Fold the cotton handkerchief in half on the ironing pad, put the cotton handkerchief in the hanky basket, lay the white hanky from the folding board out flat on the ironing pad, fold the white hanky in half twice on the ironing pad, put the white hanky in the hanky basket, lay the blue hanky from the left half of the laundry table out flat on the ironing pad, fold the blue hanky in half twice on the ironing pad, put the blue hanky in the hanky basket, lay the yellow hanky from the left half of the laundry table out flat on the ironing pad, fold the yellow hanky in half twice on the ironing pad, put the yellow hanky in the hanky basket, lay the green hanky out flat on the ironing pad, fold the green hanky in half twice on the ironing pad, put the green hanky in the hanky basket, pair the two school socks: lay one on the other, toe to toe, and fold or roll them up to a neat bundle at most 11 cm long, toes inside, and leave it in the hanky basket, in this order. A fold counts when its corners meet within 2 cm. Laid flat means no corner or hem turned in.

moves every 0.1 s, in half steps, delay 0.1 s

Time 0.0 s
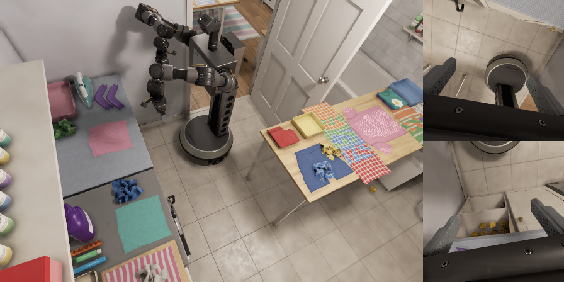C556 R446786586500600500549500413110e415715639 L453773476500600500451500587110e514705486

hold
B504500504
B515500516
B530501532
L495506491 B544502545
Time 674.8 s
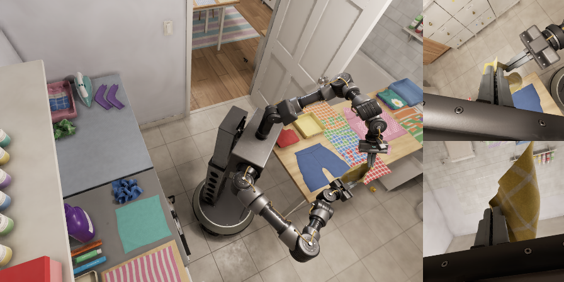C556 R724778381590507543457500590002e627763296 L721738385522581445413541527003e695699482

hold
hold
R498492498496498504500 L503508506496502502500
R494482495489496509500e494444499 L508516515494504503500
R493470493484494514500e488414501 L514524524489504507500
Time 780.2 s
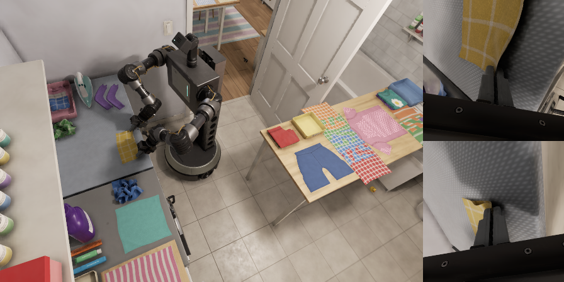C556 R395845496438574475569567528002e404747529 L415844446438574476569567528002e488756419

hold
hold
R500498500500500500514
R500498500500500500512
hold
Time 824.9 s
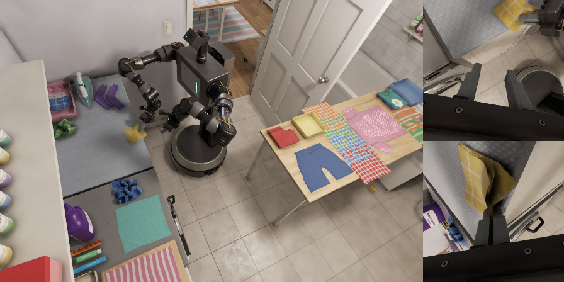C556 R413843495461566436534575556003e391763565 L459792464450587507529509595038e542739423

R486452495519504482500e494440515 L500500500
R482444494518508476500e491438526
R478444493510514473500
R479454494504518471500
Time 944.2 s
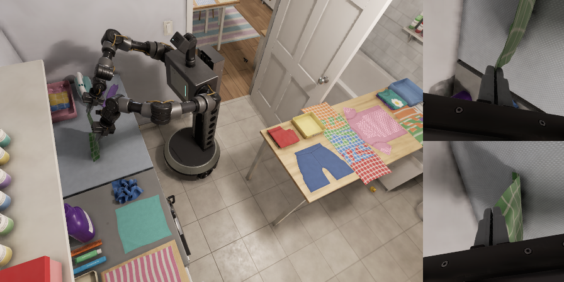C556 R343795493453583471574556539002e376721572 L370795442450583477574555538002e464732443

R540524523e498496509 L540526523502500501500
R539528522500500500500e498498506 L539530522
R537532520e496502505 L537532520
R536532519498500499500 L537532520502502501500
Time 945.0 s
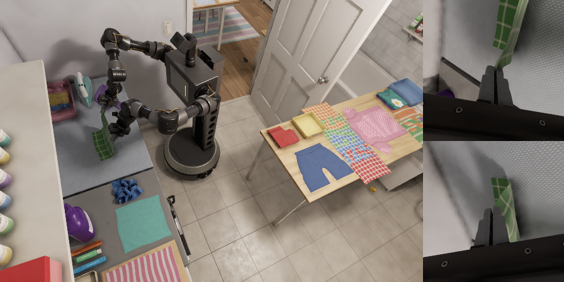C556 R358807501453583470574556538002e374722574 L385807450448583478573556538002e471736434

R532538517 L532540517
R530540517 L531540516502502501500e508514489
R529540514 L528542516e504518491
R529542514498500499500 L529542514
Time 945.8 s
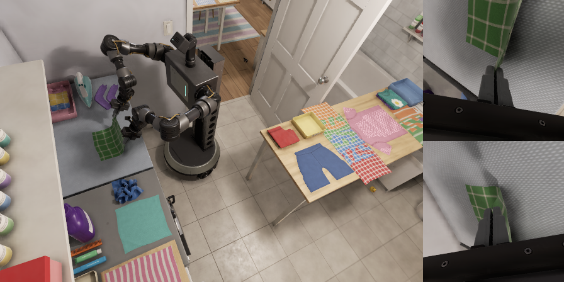C556 R371823508453582468573557538002e374729568 L397823456447582479573557538002e474744429

R530538517 L532538517502500501500
R532538517 L531538518
R532538517498498499500 L531538518502502501500
R534538518e514520468 L534538518
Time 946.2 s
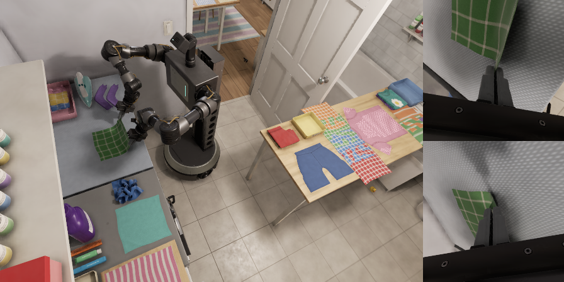C556 R378832511452582468573557538002e375736561 L405832460446582479572557538002e474751428

R531536518e526512459 L534536518
R534534518499500502500 L534536518499500502500
R534530518 L532530517500500503500
R531526516497498500500 L529526514e498518499
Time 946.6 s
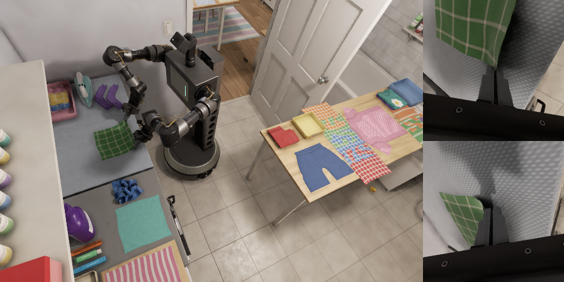C556 R385840515452581466572558538002e379739552 L412840464445581480572558538002e473756427

R523520512 L523520512e496510502
R516514509 L514514511500502500500e496506502
R508508506 L508508506
hold
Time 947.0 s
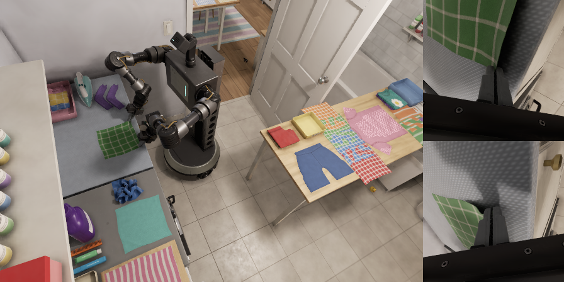C556 R389843517453581465572558538002e382742549 L416843466445581480572558538002e472758428

hold
hold
hold
R499498502499500502515 L501498498499500502514
R499500502499500502510 L501500498499500502510
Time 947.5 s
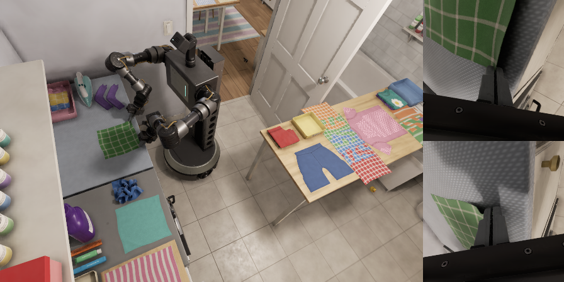C556 R389844517453581465572559538002e382742548 L416844466445581481572558537002e472758427

R499500502500500500500 L501500498
R500500503 L501500498
R499498512 L508498493
R497496520 L517494488
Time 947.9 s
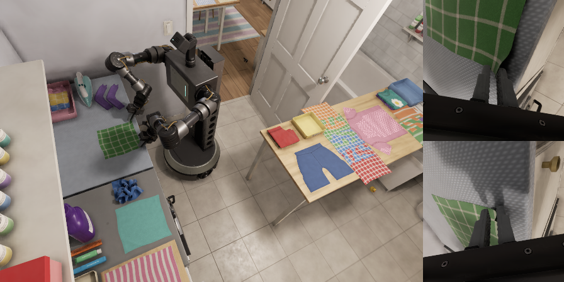C556 R389844518452581465572559538012e382742548 L416844465444581480572559537012e473758427

R494490528 L523490480
R492484531500500500510 L521486476501500498510
R489482522504500495500 L510482480505500494500
R485482506507502488526 L496480485507500488523
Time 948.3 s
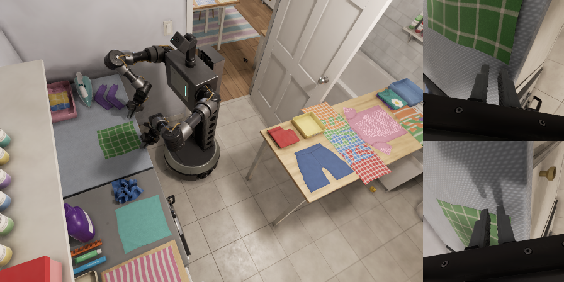C556 R388841523453581465572559538012e380741551 L420842461445581481572558538022e478757424

R481476498510502480500 L485474486510500480500
R475470496514500475523 L481468486514500475517
R470466490516498472500 L476466482513500472500
R468468483516498472509 L469470482513500472508
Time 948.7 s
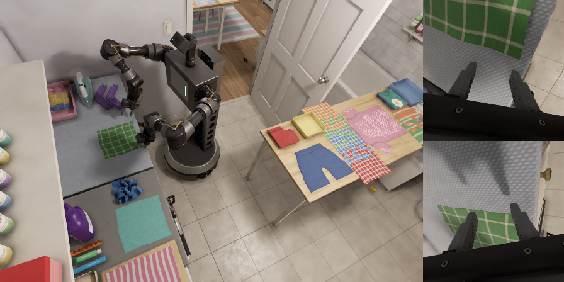C556 R383836523465589472580544541053e371736567 L417836458458590487580544541053e482751422

R462476474514500475500e485488546 L459476482512498474500e470472523
R457482468512500477507e493492522 L450480480512498477507e459476532
R454486465513500480500 L446486479510500477500
R455486466513500480500 L446488479508500479500
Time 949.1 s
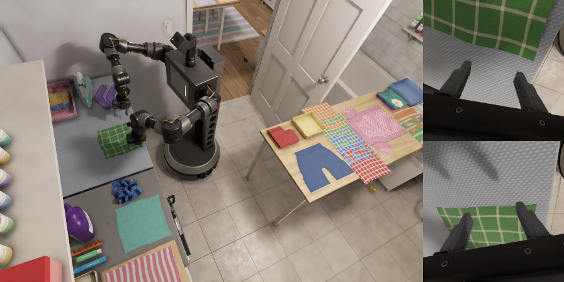C556 R375831518481597482586525545068e367733578 L409831454475597495586525545067e477745427

R458488469513502482500 L450488483507500480500
R463488472511502486508 L456488485506498482509
R473490480508500489500 L468490489505498486500
R481492486506500492500 L478492493503500492500
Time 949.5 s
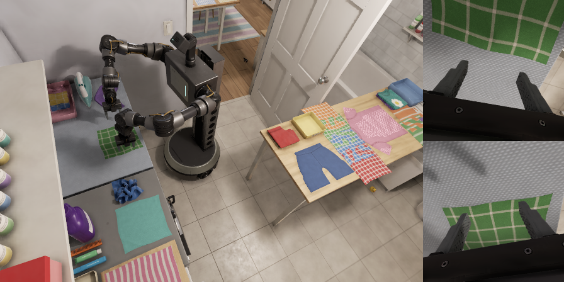C556 R367829511494599490588510546076e368734575 L399829451489599500588510546076e465744436

L489496494501500496500
hold
R500500500 L500500500
hold
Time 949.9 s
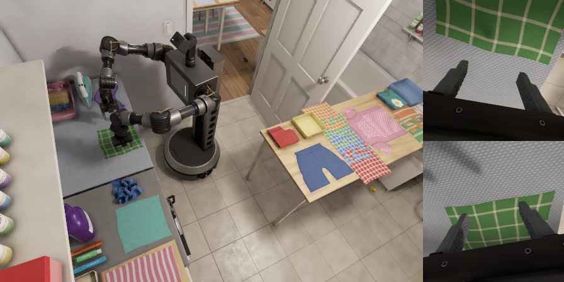C556 R365828510496600492588507546076e369734573 L396828450492600502588506546076e461744440

hold
hold
R502508497501500498500 L498508503
R504518491 L495516506500500497500
R506528485504502498500 L492528511499502494500
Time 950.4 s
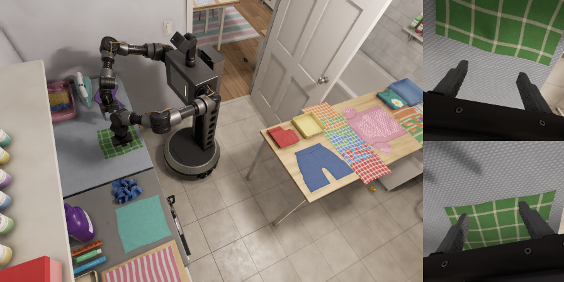C556 R365830509497600493588506547076e369736571 L396830451492600501588506546076e460745441

R506534482507502498500 L488534513498502493500
R507536480507500498500 L486538515498500493500
R507538480507500498500 L486536515499500494500
R509536482505502496500 L488538516499500494500
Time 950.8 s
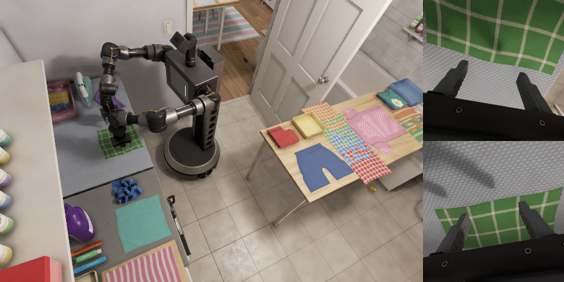C556 R366836506499600497589503546076e371740566 L394836453497600500589503546076e455748445

R508538483505502496500 L489536512499500494500
R504536488 L493536510
R502534494 L495532506
R502526497e503510492 L500528503
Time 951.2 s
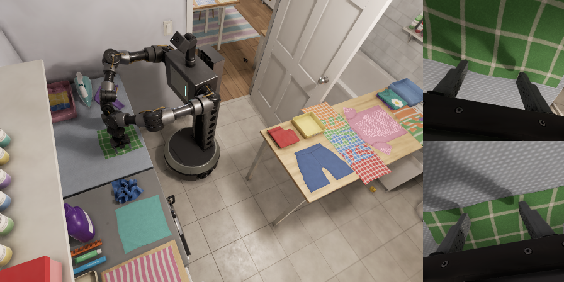C556 R367844503500600500589500545076e373746559 L392844455500600500589500546076e450754451

R503518500e503508492 L500518503
L500508500
hold
R500504500
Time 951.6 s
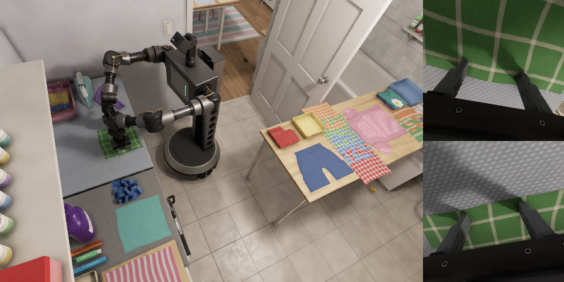C556 R368847503500600499589500545076e373748558 L392847456500600500589500546076e450757451

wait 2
R500504500500500500495 L500502500500500500495
hold
R500504500500500500495 L500502500500500500495
R500504500500500500497 L500502500500500500496
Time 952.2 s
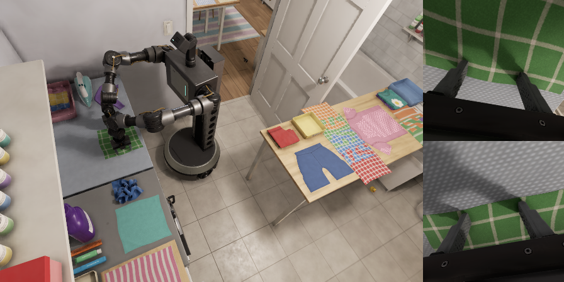C556 R368847503500600499589500545071e373748558 L392847456500600500589500546073e450757451

hold
hold
R500504500500500500495 L498502499500500500495
hold
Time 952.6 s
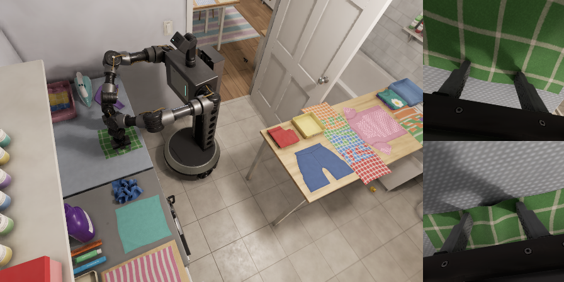C556 R368847503500600499589500545068e373748558 L392847456500600500589500546069e450757451

R500504500500500500497 L500502500500500500497
hold
hold
hold
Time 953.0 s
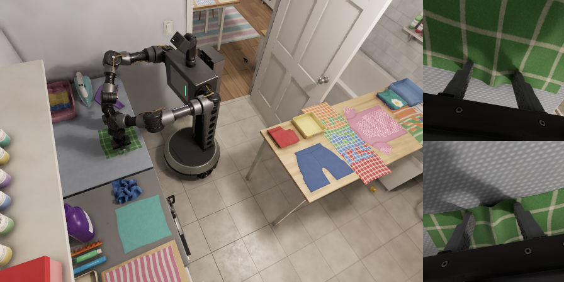C556 R368847503500600499589500545060e373748558 L392847456500600500589500546061e450757451

R500504500500498500495 L498502499500500500495
hold
R500504500500500500497 L500502500500500500497
hold
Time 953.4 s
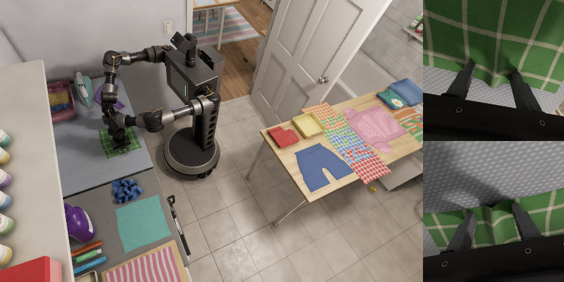C556 R368847503500600499589500545053e373748558 L392847456500600500589500546053e450757451

R499504502500500500495 L498502499500500500495
hold
hold
hold
